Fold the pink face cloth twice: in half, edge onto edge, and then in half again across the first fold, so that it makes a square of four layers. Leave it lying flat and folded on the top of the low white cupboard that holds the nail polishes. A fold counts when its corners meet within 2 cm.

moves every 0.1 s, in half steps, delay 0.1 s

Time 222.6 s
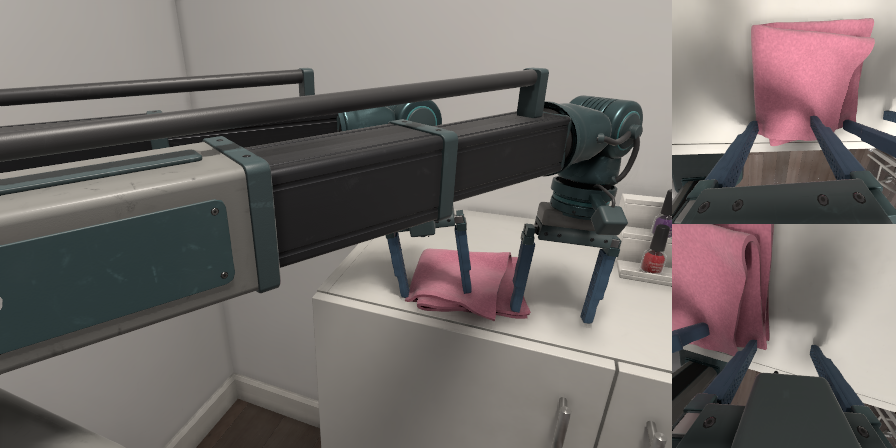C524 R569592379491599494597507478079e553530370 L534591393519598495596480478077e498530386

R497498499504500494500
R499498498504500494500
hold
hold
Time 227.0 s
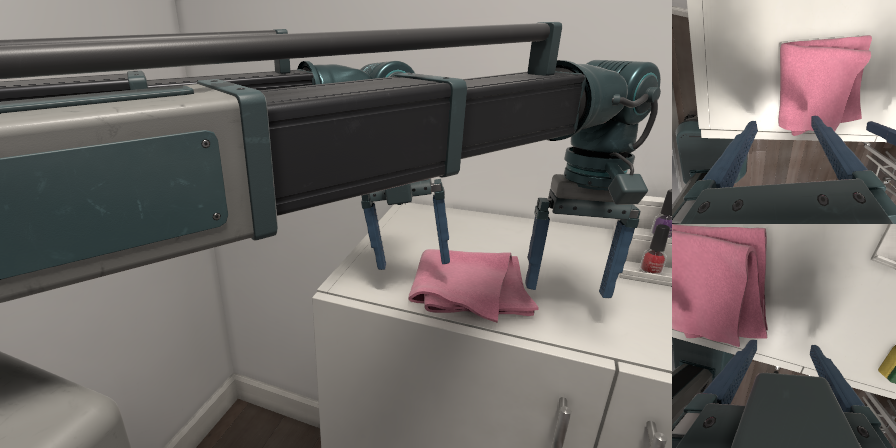C524 R572582378496600496597503478079e553520368 L524581397517598496596482481080e490520390

R477496503501490497500 L433498532500494504500
R473496505502490495500 L426498536500494504500
R469496505502488495500 L424498537503494505500
R467496506502486495500 L421498538503492505500
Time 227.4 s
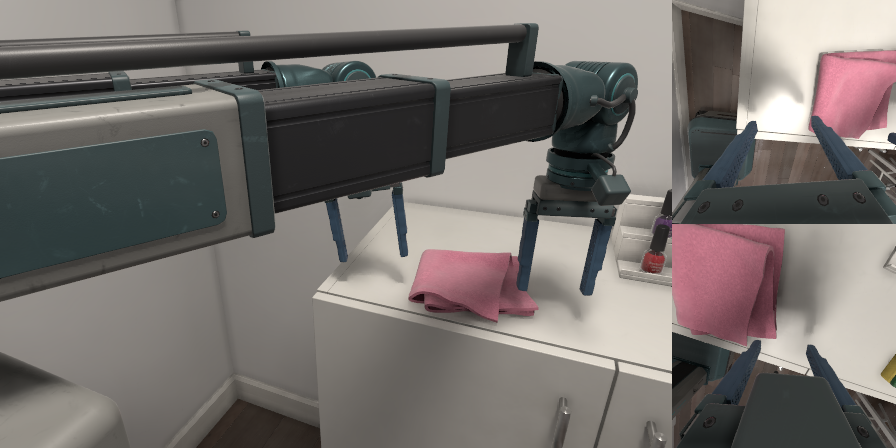C524 R568583379499600497599501484060e547520368 L510582405514599496598485485080e478520395

R463496508502484495500 L419498539501492506500
R462496508502484495500 L417498540501492506500
R459496508502484495500 L415498541501492506500
R457496508502484495500 L416498538501492506500
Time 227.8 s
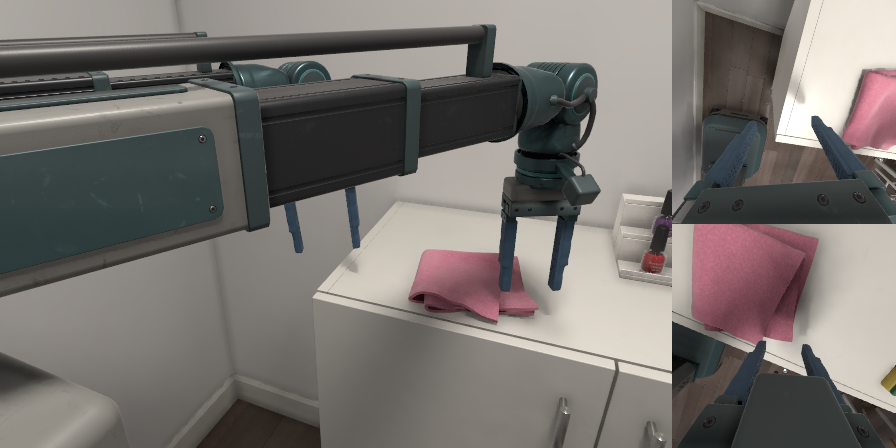C524 R560583381503600498600497496053e538520368 L492582414510599498599490491080e465520401

R459496508502484495500 L419498539500494504500
R459496508502482495500 L422498540500494504500
R459496508501482493500 L423498539501492506500
R461494507501484493500 L426498536501492506500
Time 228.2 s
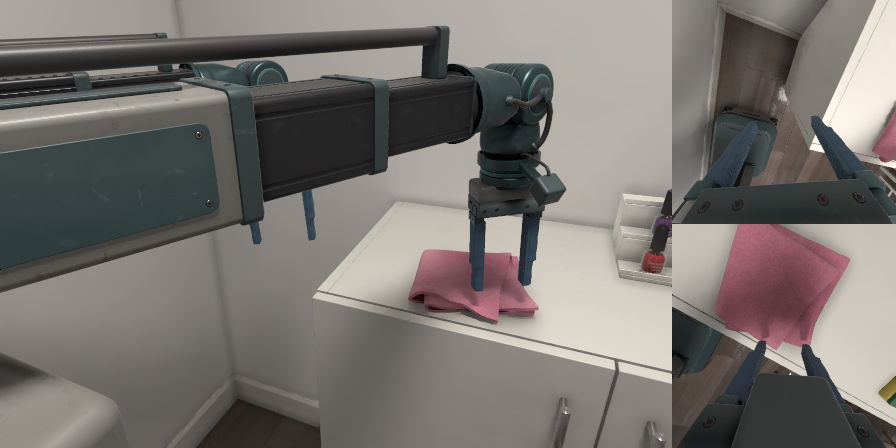C524 R551582383507600500599493509053e527520368 L475582423507600499600493497080e451520408

R462496506502486495500 L430498534501494506500
R465496507503486496500 L435498531500494504500
R467496506503486496500 L443496525502496504500
R471494504503488496500 L448496522502496504500
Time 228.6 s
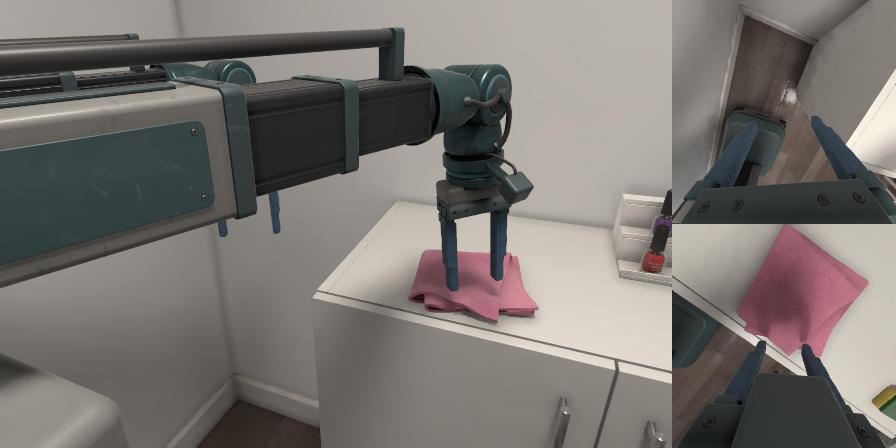C524 R544582385512599502597488521053e517520367 L459583430503600499600497502080e439520414

R477496503503492496500 L457496517500496504500
R480496506501494497500 L465498516
R486496503499494498500 L477498512501498502500
R491496500 L485498506
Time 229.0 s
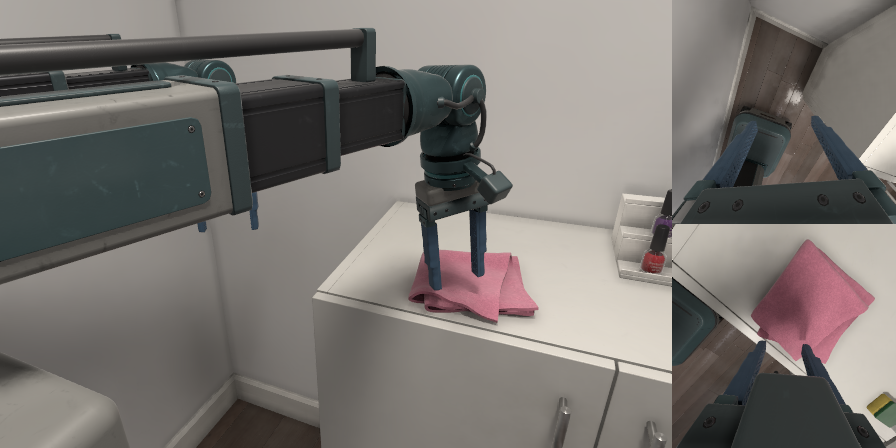C524 R538582386514599504595486527053e511520366 L450582435500600499600500504080e433520417

R495496498502498499500
L497498499
R499496498500500500500
hold
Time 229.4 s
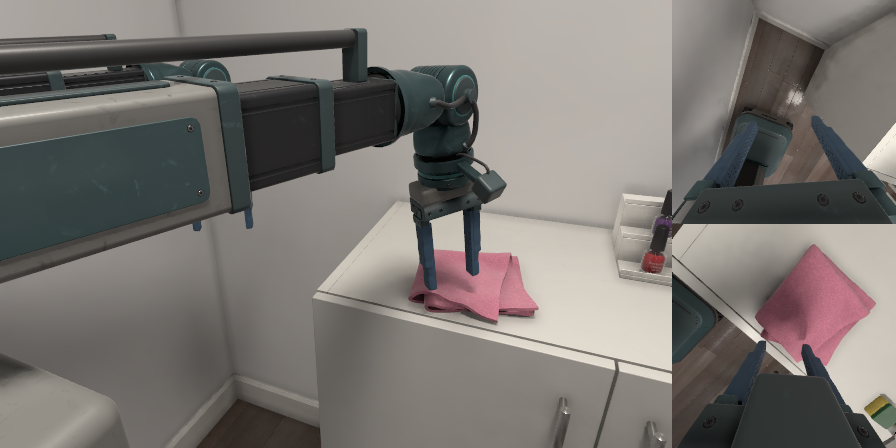C524 R537582386514599505594485529053e509520366 L448582436500600499600500505080e431520417

hold
R497498499
hold
R497500499 L497500499
L497502499
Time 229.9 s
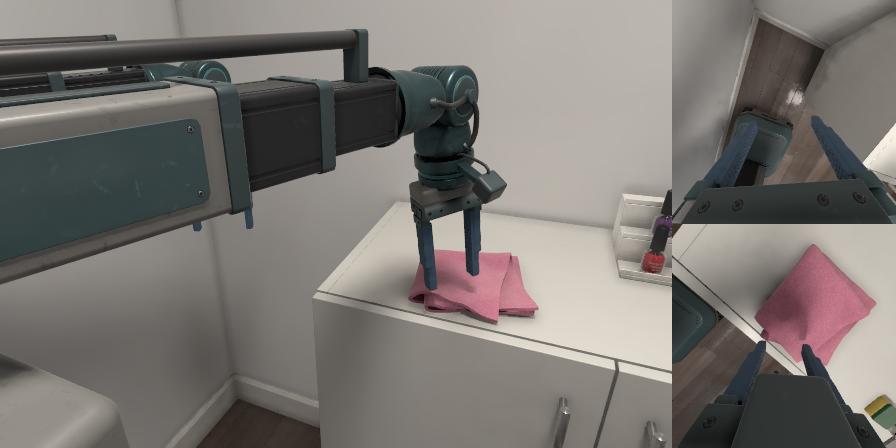C524 R537582386514599505594485529053e510520366 L448583436500600499600500505080e431520417

R499502498 L497502499
R499504498 L499504498
R499504498 L499504498
R497504499 L499504498
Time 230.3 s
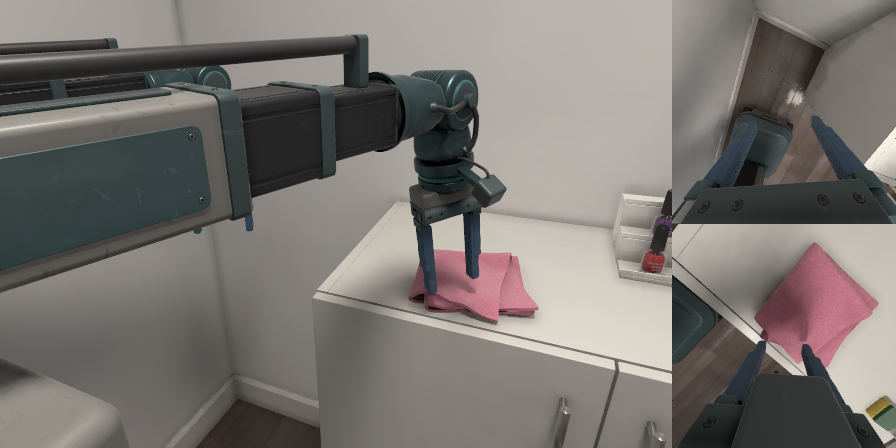C524 R537583386514599505594485529053e510521366 L448584436500600499600500505080e431521417

R497504499 L497506499
R499506498 L497506499
R499506498 L499506498
R497506499 L499506498
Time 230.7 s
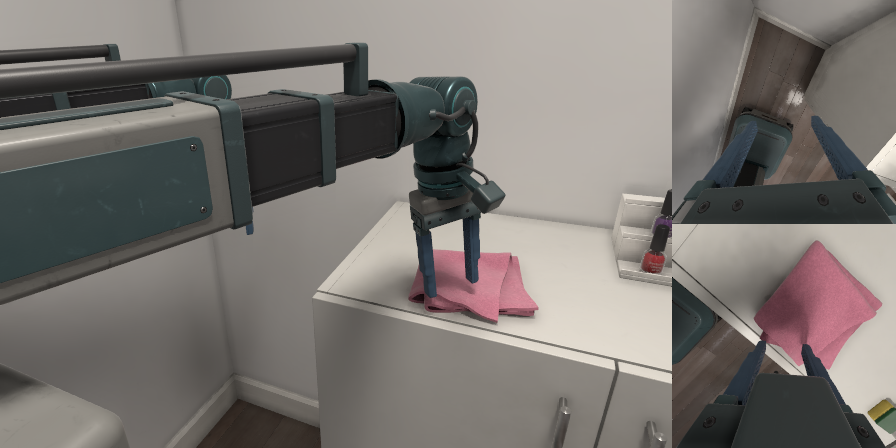C524 R537585386514599505594485529053e510523366 L448586436500600499600500505080e431523417

R497506499 L499508498
R499508498 L497508499
R499508498 L497508499
R499506498 L499506498
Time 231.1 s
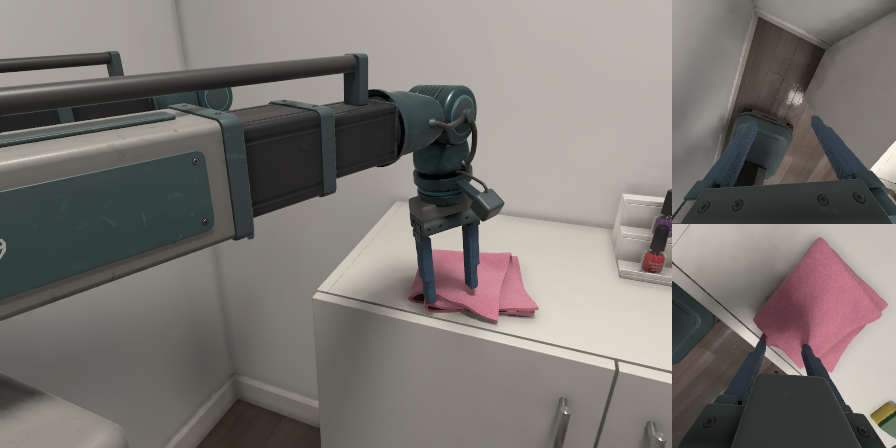C524 R537587386514599505594485529053e510525366 L448588436500600499600500505080e431525417

R497506499 L499506498
R497506499 L499506498
R497506499 L497506499
R499504498 L497506499
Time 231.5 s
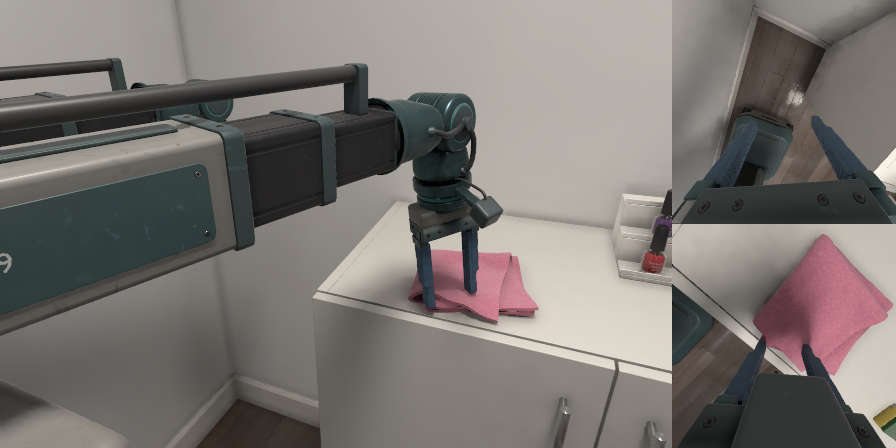C524 R537589386514599505594485529053e510527366 L448590436500600499600500505080e431527417

R499504498 L497504499
R499502498 L499504498
R499502498 L499502498
R499502498 L500502500
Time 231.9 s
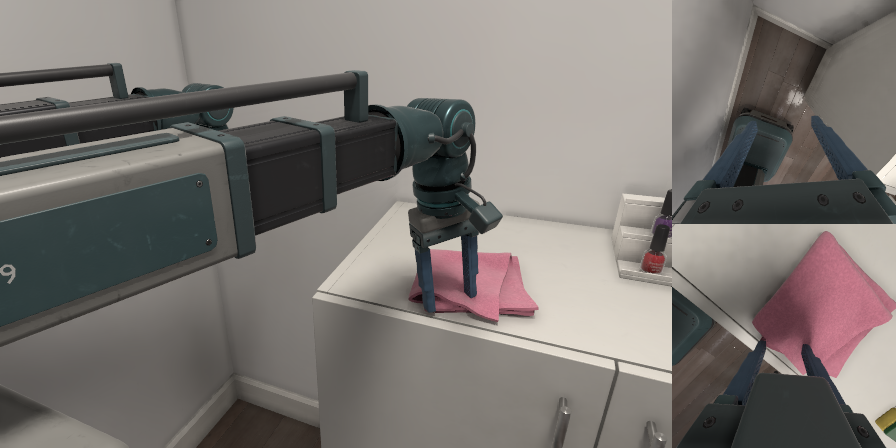C524 R537591386514599505594485529053e510529366 L448592436500600499600500505080e431529417

R497500499
L497500499
hold
R499498498
hold
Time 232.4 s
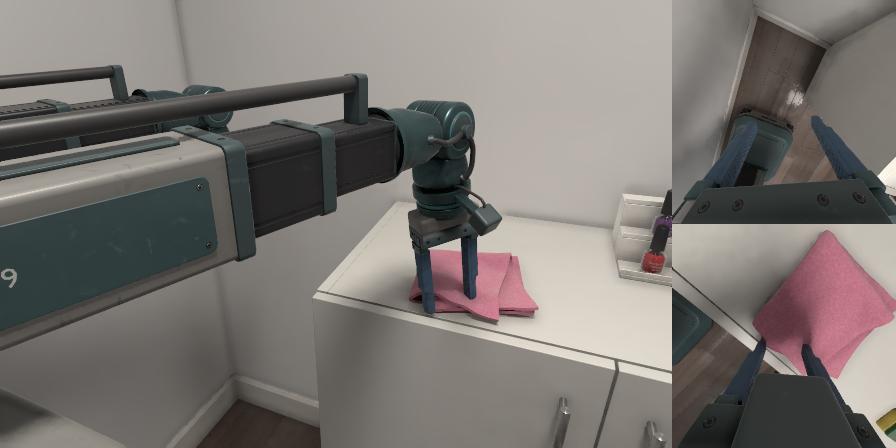C524 R537591386514599505594485529053e510529366 L448592436500600499600500505080e431529417

L499498498
hold
R497496499500500500503
hold
R499496498500500500506
hold
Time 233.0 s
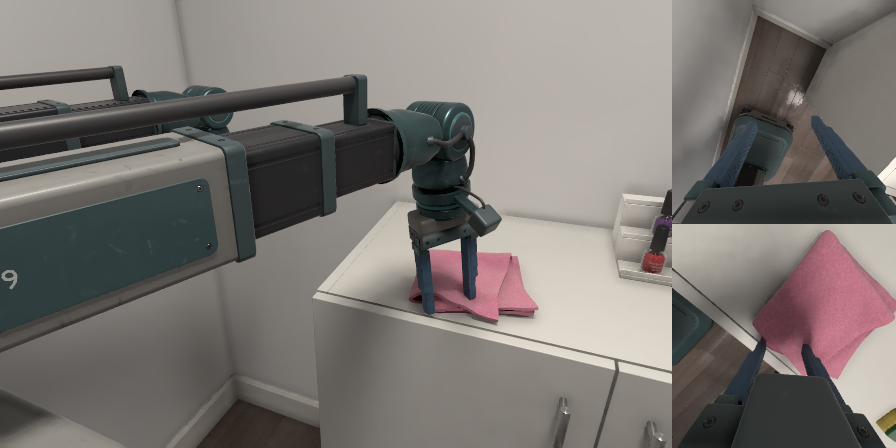C524 R537592386514599505594485529058e509529366 L448592436500600499600500505080e431529417

R502498499498500501504
R503498501
R503498501500500500503
R503498501501498502500
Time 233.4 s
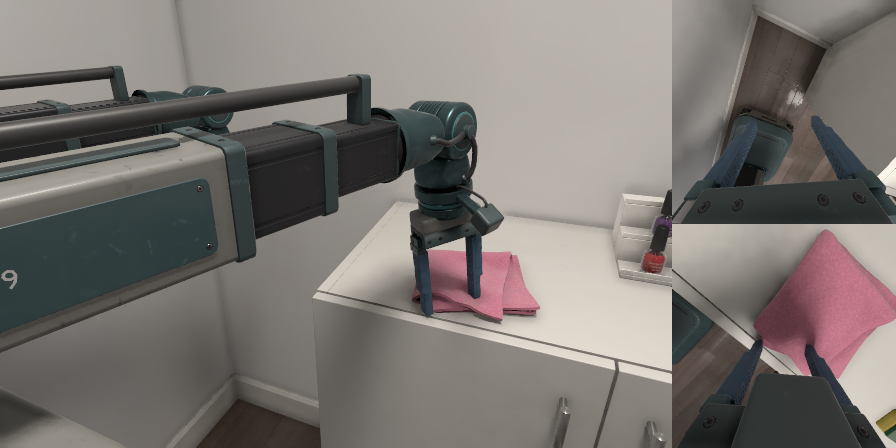C524 R538592386514599504594486529065e510529367 L448592436500600499600500505080e431529417

R503498501501498502504
R503498501
R503496501498500501503
hold
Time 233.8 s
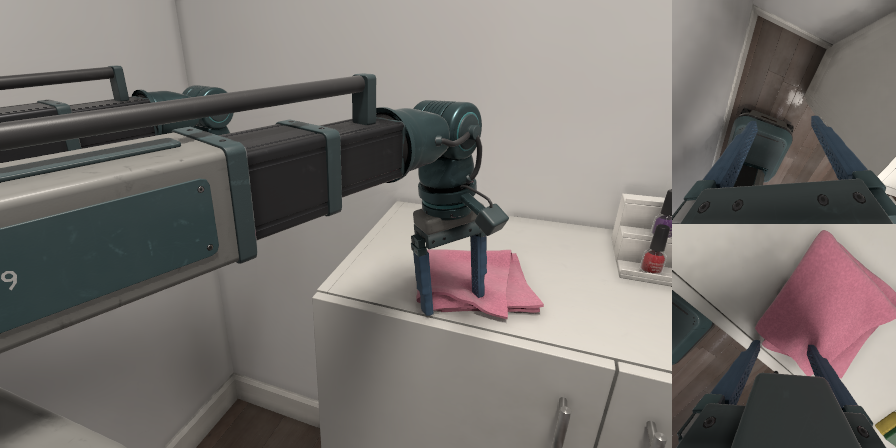C524 R539592386513599504594487530072e512529367 L448592436500600499600500505080e431529417

R503498501500498500504
hold
R503498501501498502503
hold
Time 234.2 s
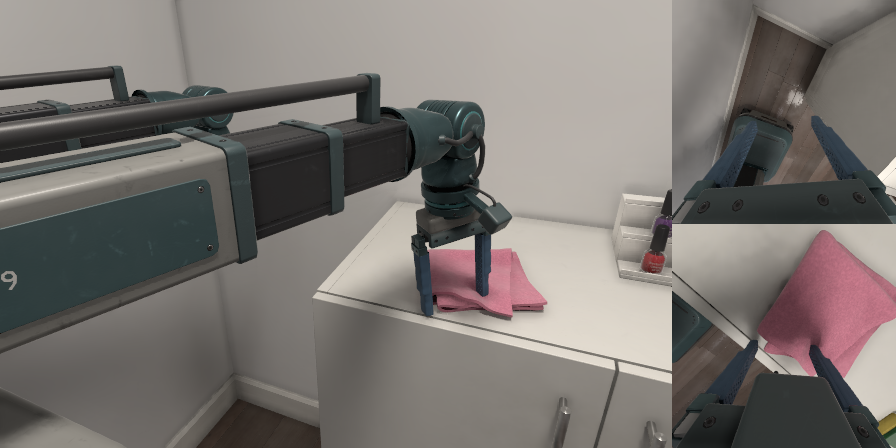C524 R539592387512599504594487531079e513529368 L448592436500600499600500505080e431529417

R503498501
R503496501498500501500
hold
R500496500500498500500
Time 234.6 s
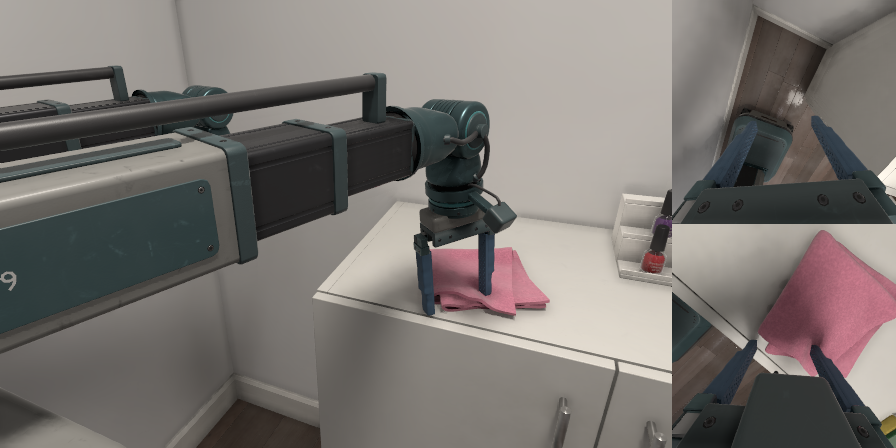C524 R540592387511599503594488532079e514529368 L448592436500600499600500505080e431529417

hold
hold
R499494498 L499494498
R499484498e503486501 L499484498e500486500
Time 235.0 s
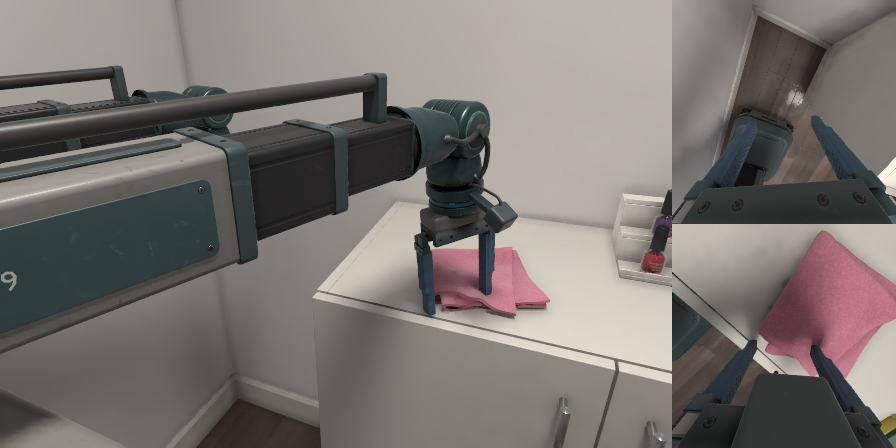C524 R540592387511599504594488532079e514529368 L448592436500600499600500505080e431529417

R499470498e503472501 L497470499e500472500
R499460498e501464502 L497460499e500464500
R497464499e501466502 L497464499e500466500
R497478499 L499478498
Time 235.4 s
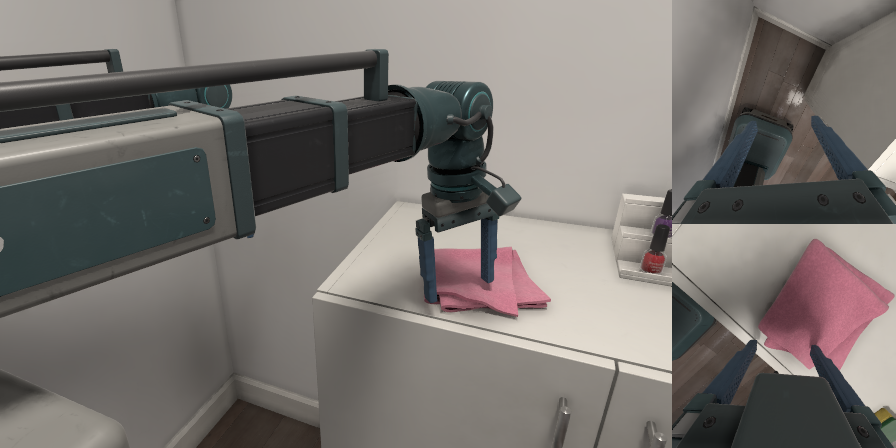C524 R541586387511599504594488532079e514524368 L448586436500600499600500505080e431524417

hold
hold
R499498498500500500471
R501496497
R502496499502498499500
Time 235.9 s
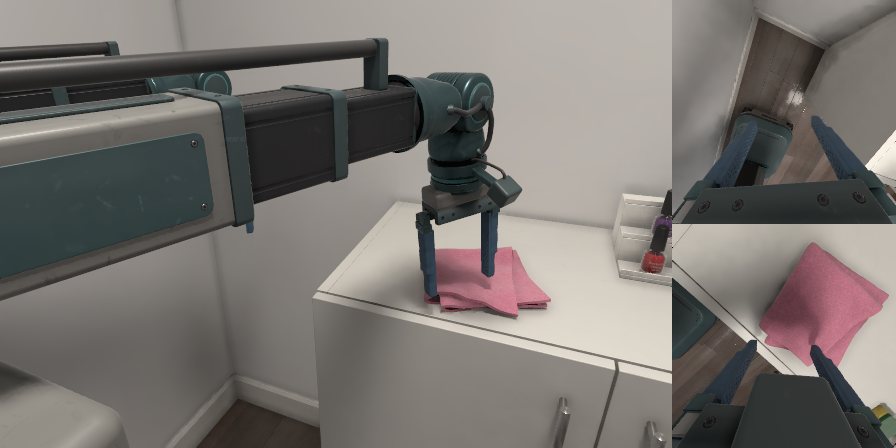C524 R540584387511599504594488533079e514522368 L448585436500600499600500505080e431522417

R504496498501496497500
R504496498501496497500
R504496498501494497500
R505496497503494496500
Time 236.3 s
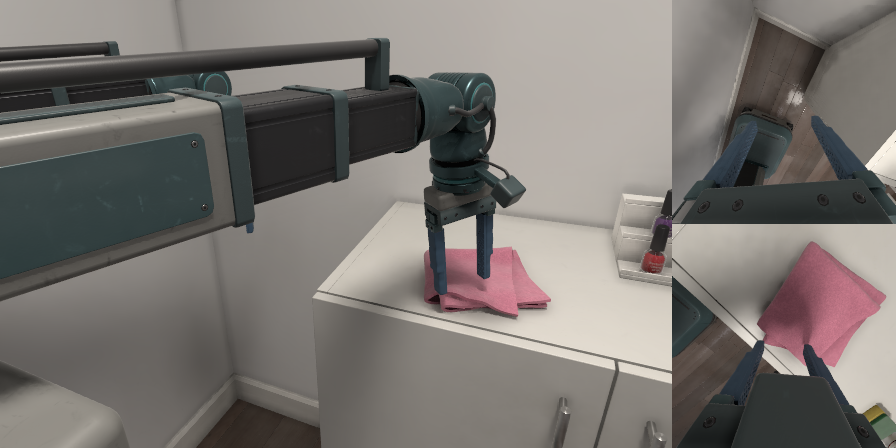C524 R541584387512599504593487535051e515522368 L448585436500600499600500505080e431522417

R505496497503494496500
R505496497501494497500
R506496499501496497500
R504496500501496497500
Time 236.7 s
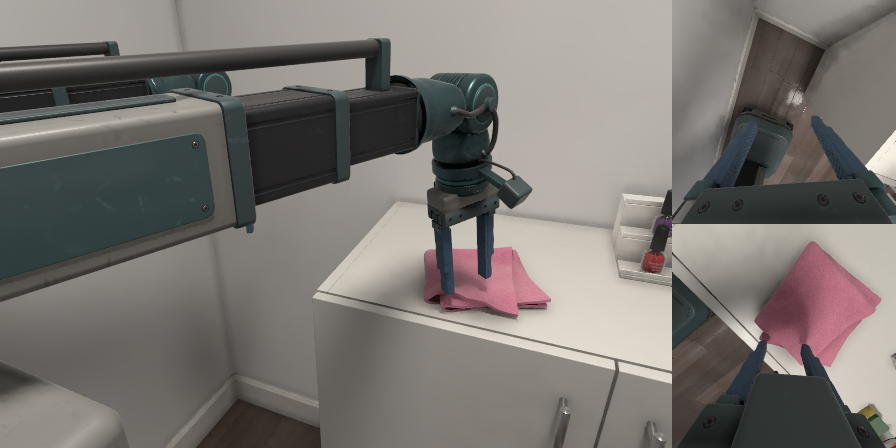C524 R543584387514599506591485539050e515522367 L448585436500600499600500505080e431522417

R504496498501496497500
hold
R499496498502498499500
hold
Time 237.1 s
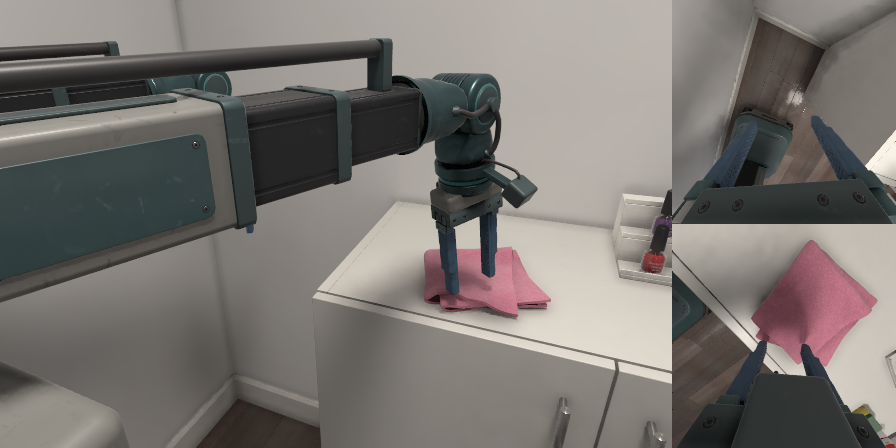C524 R544584387515599507590483541050e515522366 L448585436500600499600500505080e431522417

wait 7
R499498498 L497498499
R499500498 L497500499
L499502498
R497502499 L499502498
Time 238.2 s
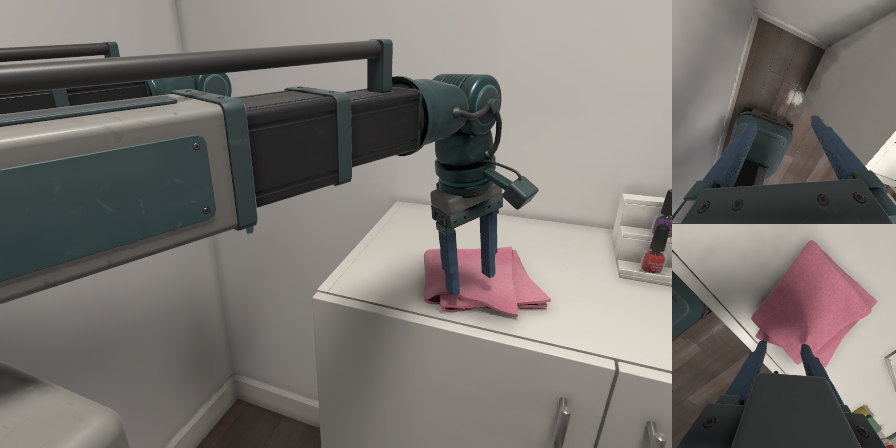C524 R544584387515598508589483541050e515522366 L448585436500600499600500505080e431522417

R497504499 L497504499
R499504498 L497506499
R499504498 L499506498
R499506498 L499506498
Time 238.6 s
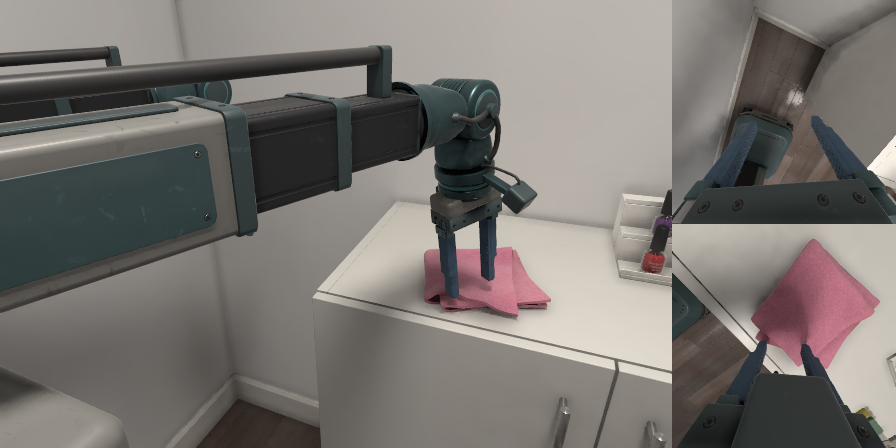C524 R544585387515598508589483541050e515523366 L448586436500600499600500505080e431523417

R497506499 L499506498
R497506499 L497506499
R497506499 L497506499
R499506498 L497508499
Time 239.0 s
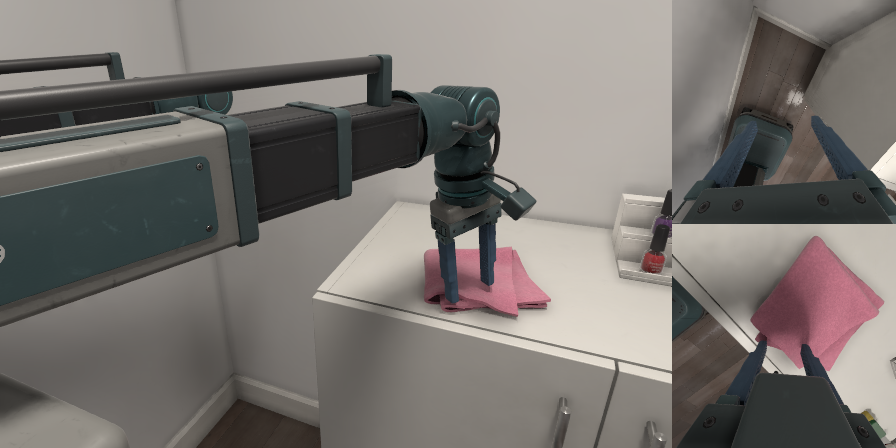C524 R544587387515599508589483541050e515525366 L448588436500600499600500505080e431525417

R499506498 L499508498
R499506498 L499506498
R497504499 L500506500
R497504499 L498504501
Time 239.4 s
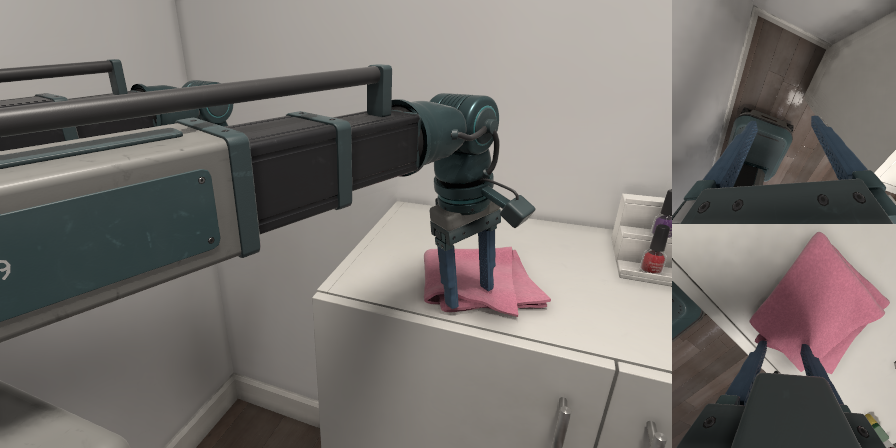C524 R544590387515598508589483541050e515528366 L448590436500600499600500505080e431528417

R497504499 L497504499
R499502498 L498504496
R499502498 L499502498
hold
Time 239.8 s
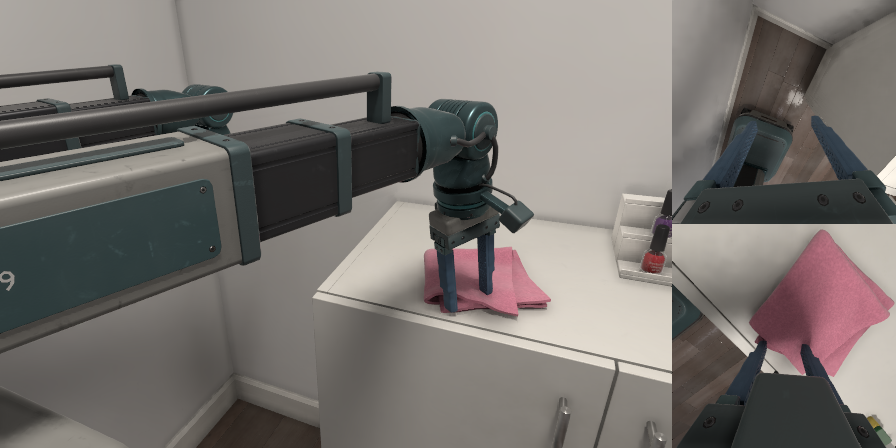C524 R544591387515598508589483541050e515529366 L448592436500600499600500505080e431529417

L497500499
hold
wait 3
R499498498499500498503
R500500500498500501500
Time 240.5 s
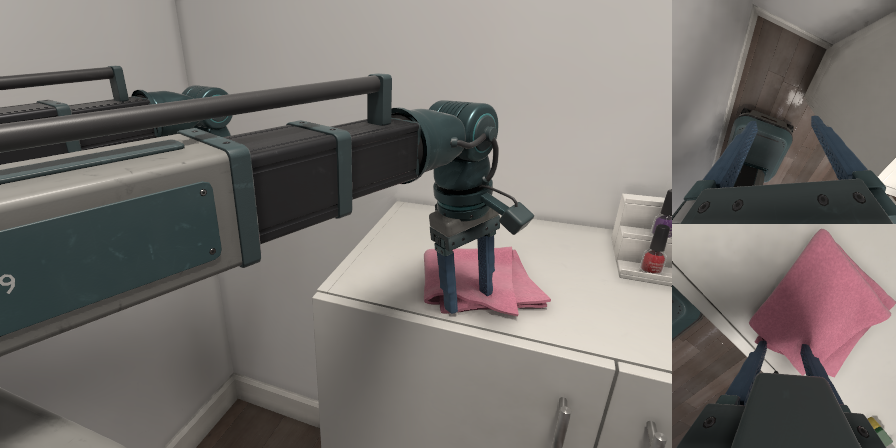C524 R544591387515599508589483541050e515529366 L448592436500600499600500505080e431529417

R498500501497500504507
R500498500
R500498500498498501504
R503498501
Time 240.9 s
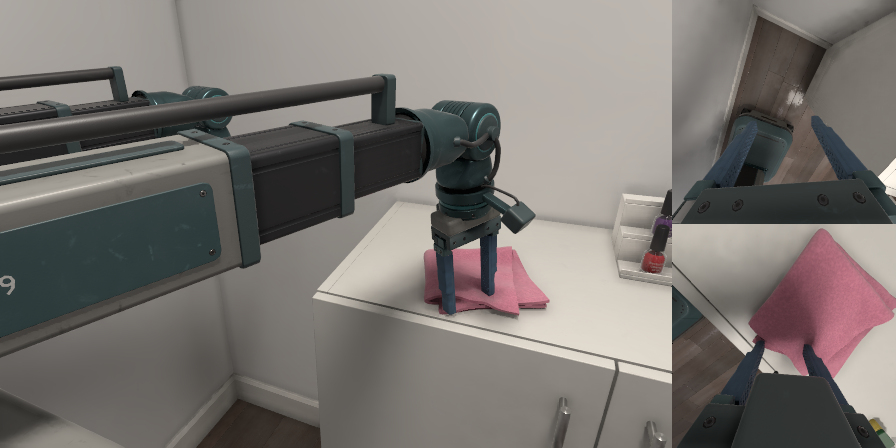C524 R544592387514599506590485542057e516530367 L448592436500600499600500505080e431530417

R503498501500498500504 L500498500
R503498501
R503498501500500500503
hold
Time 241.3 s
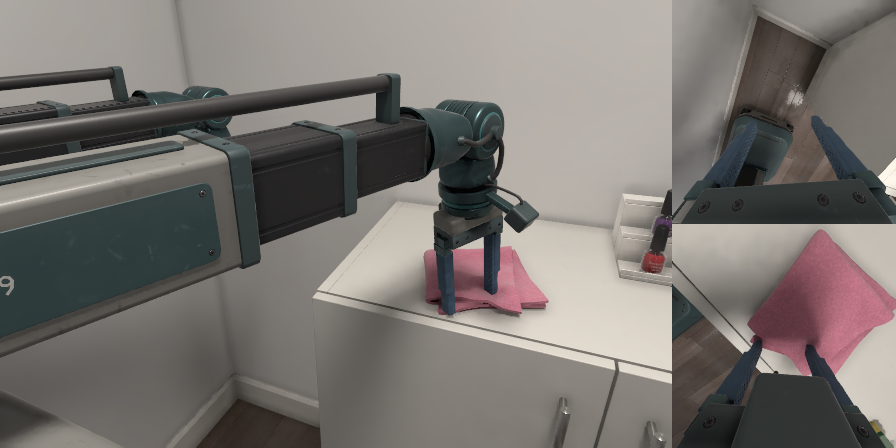C524 R545592387513599506589486543063e518530368 L448592436500600499600500505080e431530417

R503498501500498500504
R505498502
R505498502499498498504
R505498502
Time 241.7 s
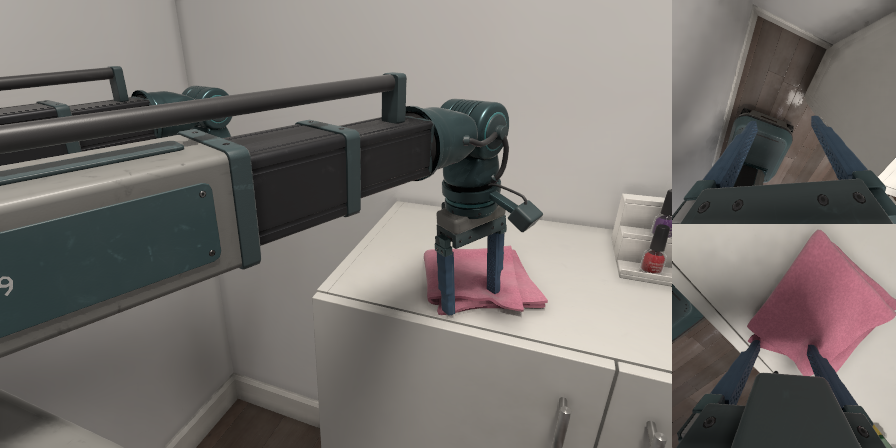C524 R545592388511599506589488543069e519530368 L448592436500600499600500505080e431530417

R505498502499498498504
hold
R505498502501500497504
R505498502501498497500
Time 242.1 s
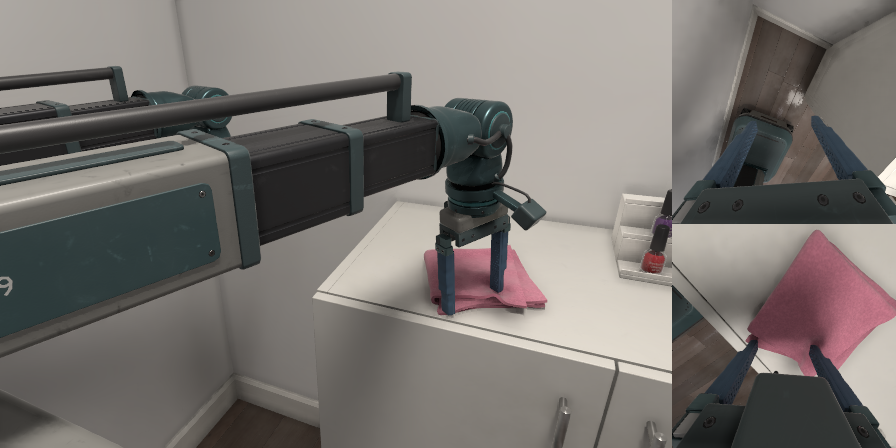C524 R546592388510599505589489544076e520530369 L448592436500600500600500505080e431530417

R505498502
hold
R506498504
hold
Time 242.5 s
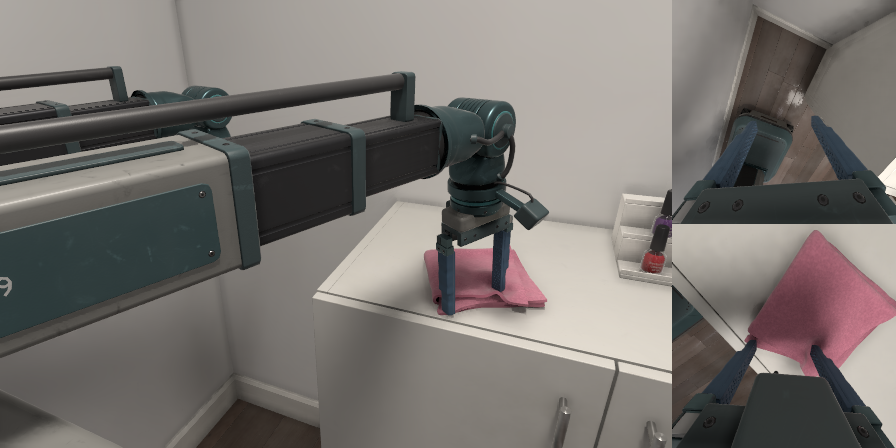C524 R546592388509599505589490545080e521530370 L448592436500600500600500505080e431530417

hold
R505498502
hold
R505496502
R505488502e497490499 L500488500e499490498
R505474502e497476499 L500474500e499476498
R503464501501500497500e497466499 L499464498e499466498
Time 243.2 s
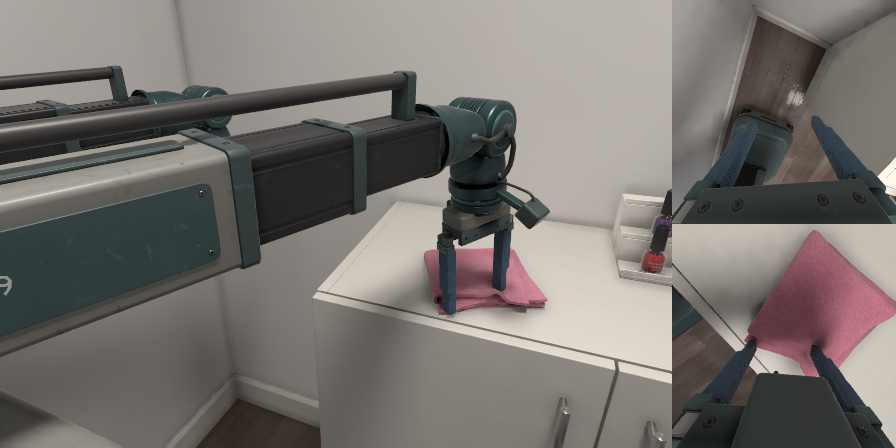C524 R547591389509599505589490545080e522529370 L448592436500600499600500505080e431529417

R497464499e497468499 L498466496e499468498
R497478499 L499480498
hold
hold
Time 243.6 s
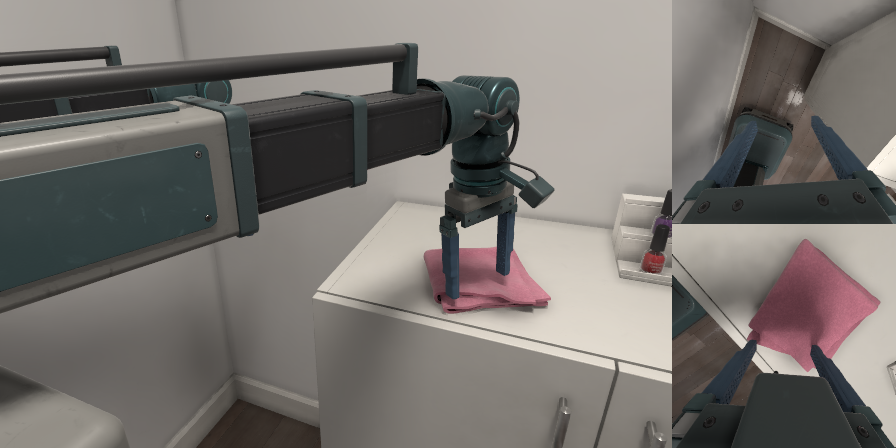C524 R547585389510599505589489545080e521523370 L448586436500600499600500505080e431523417

L497498499
hold
R497496499500500500474
hold
R498496496
hold
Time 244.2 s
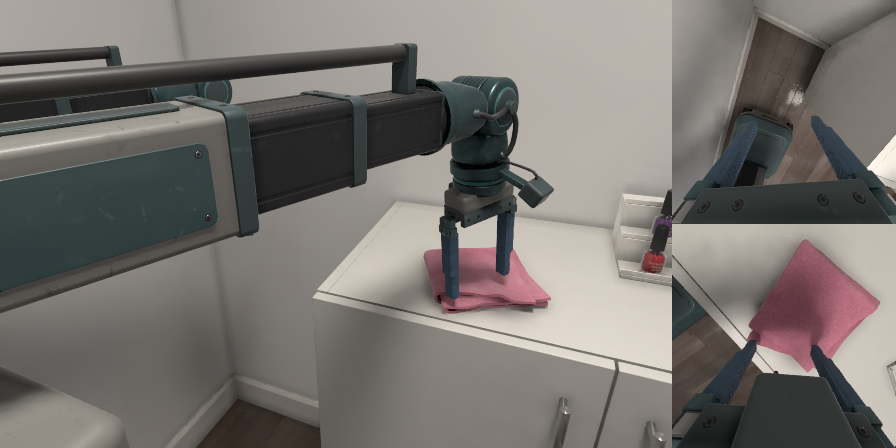C524 R547586389510599505589489545080e521523370 L448586436500600499600500505080e431523417

R498496496501500497500
hold
R498496496
R498496496502502499500
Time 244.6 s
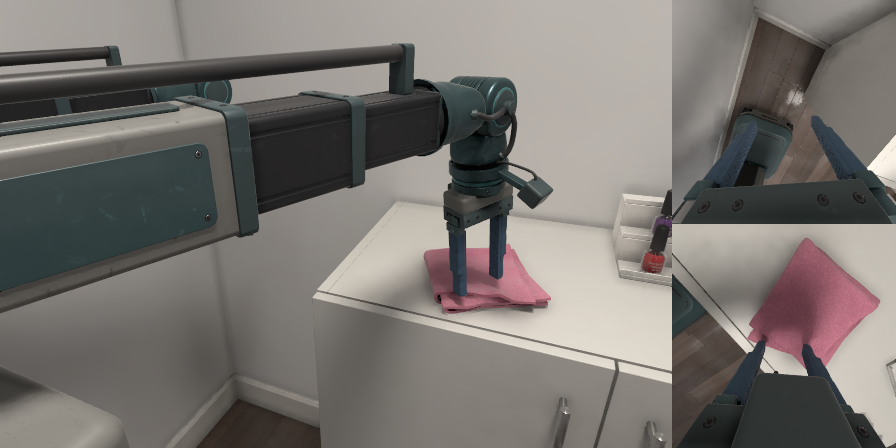C524 R547586388511599505588488545054e521523369 L448586436500600499600500505080e431523417

R498496496
R498496496501500497500
R498496496501500497500
hold
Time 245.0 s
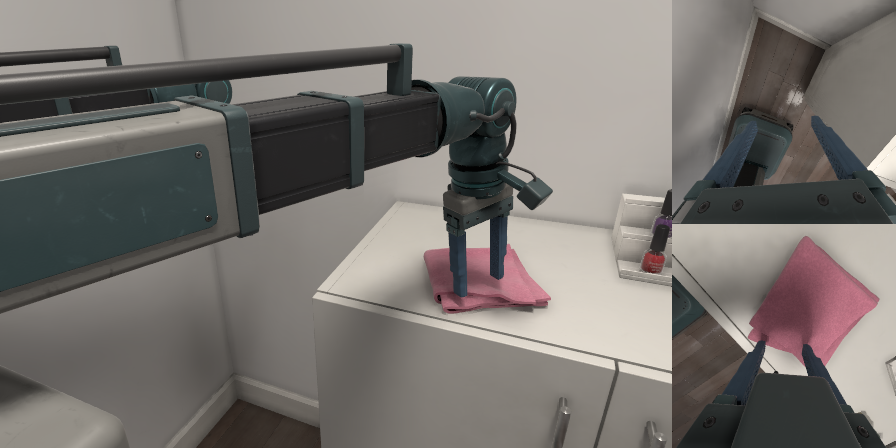C524 R547585388513599506589486544054e520523368 L448586436500600499600500505080e431523417

R498496496
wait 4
R497498499 L499498498
R497500499 L499500498
R497502499 L497502499
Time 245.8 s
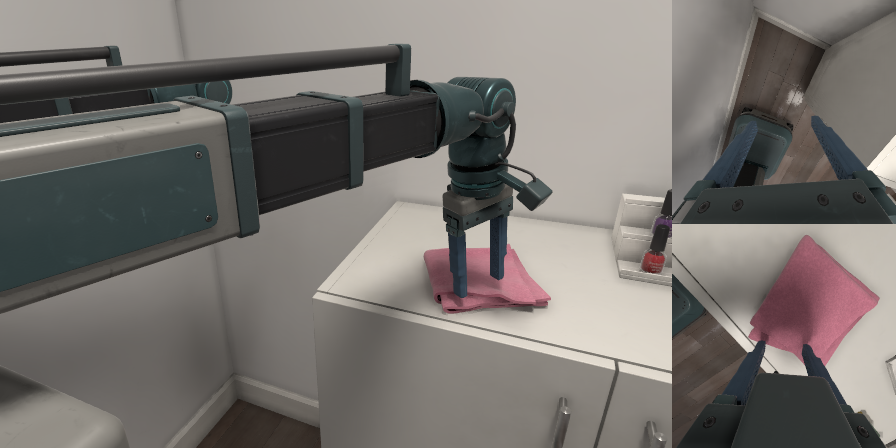C524 R547586388513599506589486544054e520523368 L448586436500600499600500505080e431523417

R499504498 L497504499
R499504498 L499506498
R497504499 L499506498
R497506499 L497506499
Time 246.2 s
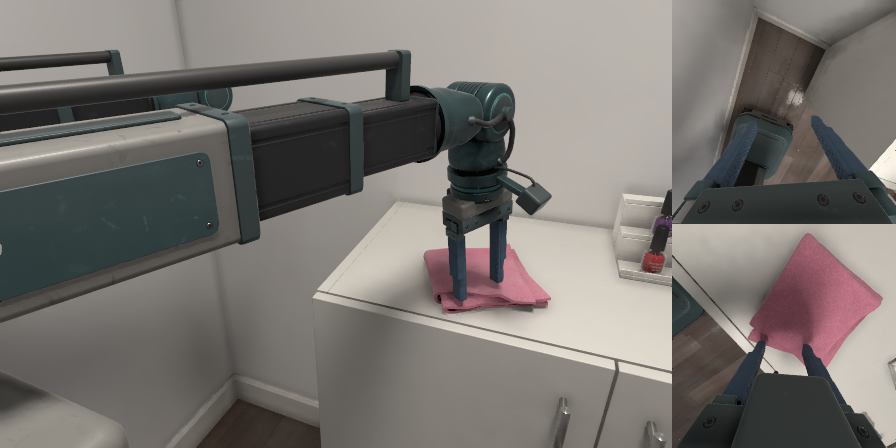C524 R547587388513599506589486544054e520525368 L448588436500600499600500505080e431525417

R499506498 L497506499
R499506498 L499506498
R497506499 L499506498
R497504499 L497506499
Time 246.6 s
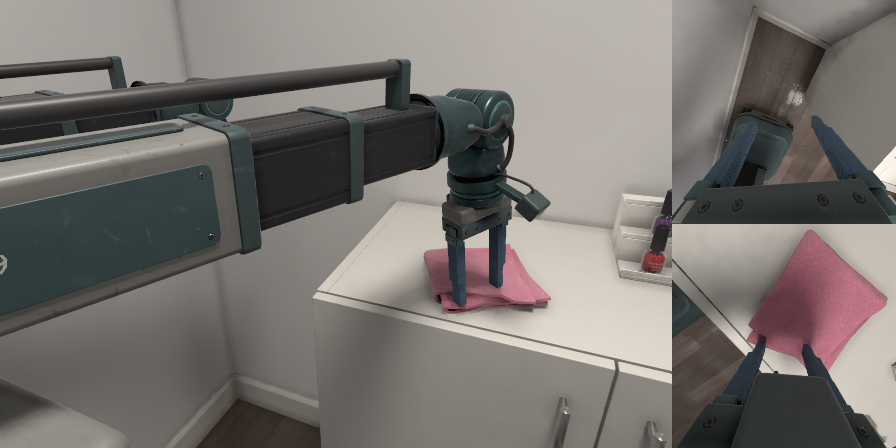C524 R547589388513599506589486544054e520527368 L448590436500600499600500505080e431527417

R499504498 L497504499
R499502498 L499504498
R497502499 L499502498
R497500499
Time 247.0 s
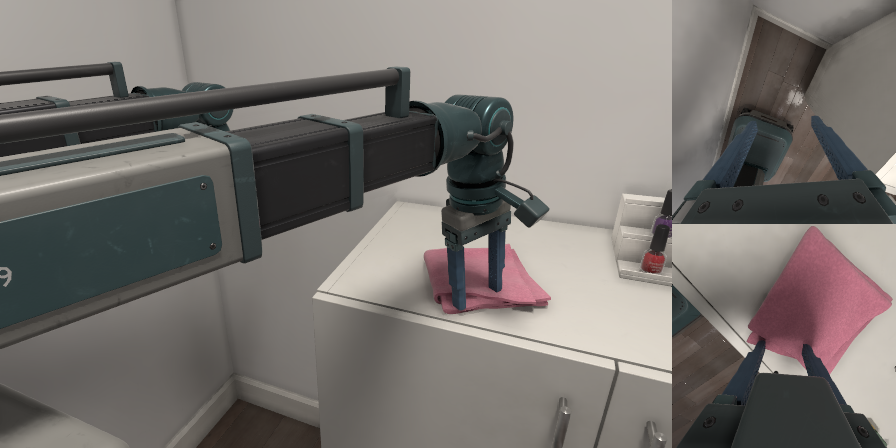C524 R547591388513599506589486544054e520528368 L448591436500600499600500505080e431528417

L497500499
hold
hold
hold
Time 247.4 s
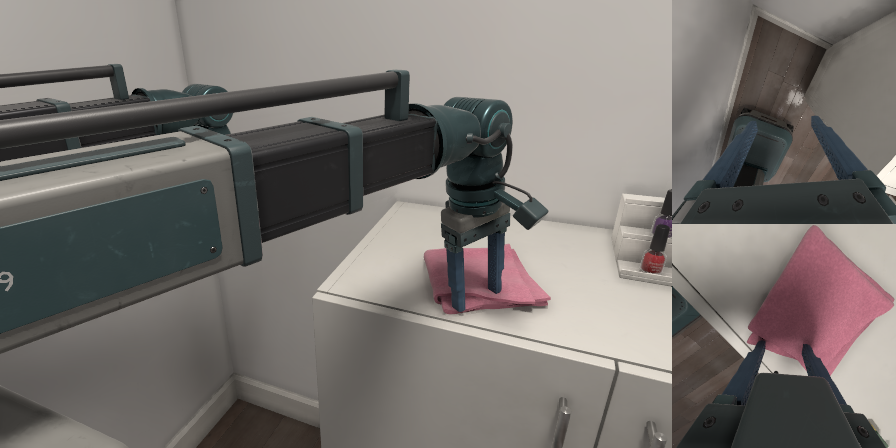C524 R547591388513599506589486544054e519529368 L448592436500600499600500505080e431529417

hold
R499496498500500500503
R499498498501502502500
R499498498499502503507
R500498500499500503500
R500498500499498503503
R502498499
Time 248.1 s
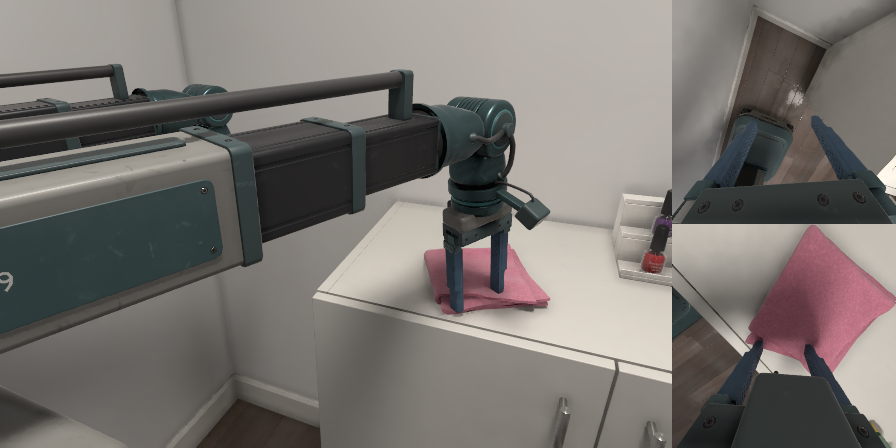C524 R547591388511599506589488543061e521529368 L448592436500600499600500505080e431529417

R503498501500498500503
R503498501
R503496501500498500504
R503496501 L499496498
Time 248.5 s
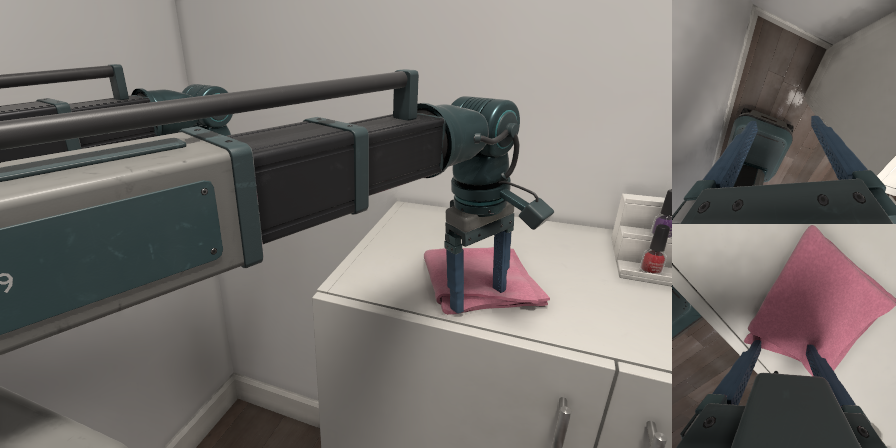C524 R548591388510599505589488545066e522529369 L448592436500600499600500505080e431529417

R503496501500498500503
R503498501
R501498502498498501504
R501498502
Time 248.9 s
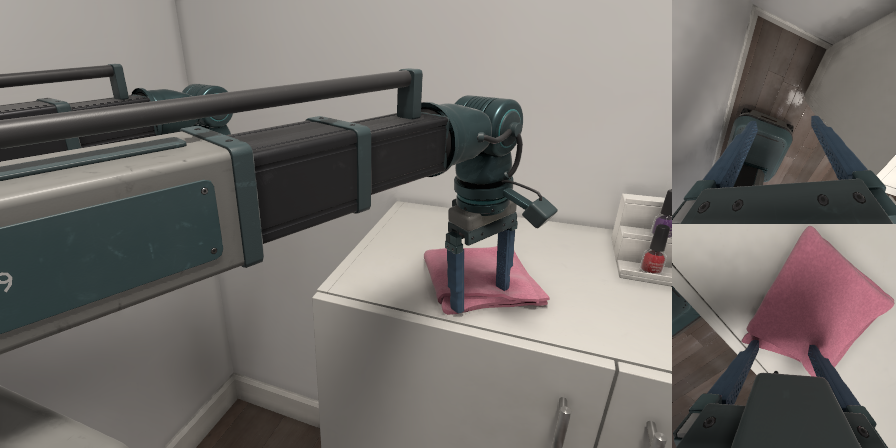C524 R549591388510599505588489546073e523529369 L448592436500600499600500505080e431529417

R501498502500498500503
R503498501
R503498501
R501498502500498500500
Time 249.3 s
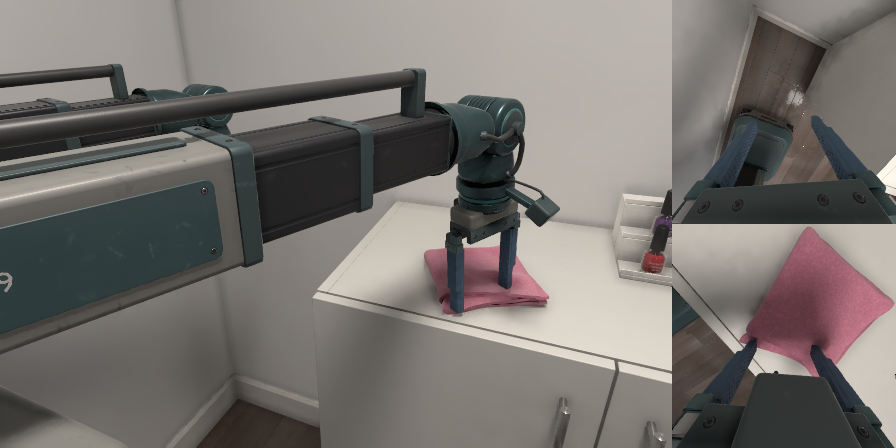C524 R549591389509599505588490547080e524529370 L448592436500600499600500505080e431529417

R501498502
hold
R500498500500500500500
hold
